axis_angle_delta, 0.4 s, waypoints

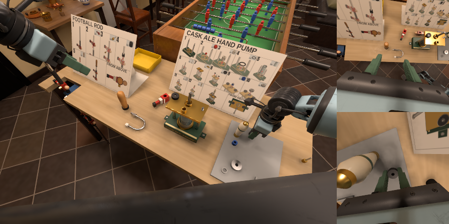R 432 -392 19, -1 0 -100, 75 -66 -1, 26. L 543 207 324, 35 -36 -87, -71 -71 0, 60. Base. Camera 175 -7 580, 58 -6 -81, -10 -100 0

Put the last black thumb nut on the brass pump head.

right position: 0.0 0.8 6.9; rotation: 0.00 -0.03 1.00 11.7; gripper: 1.8
left position: 0.0 0.0 0.0
base: 0.0 0.0 0.0
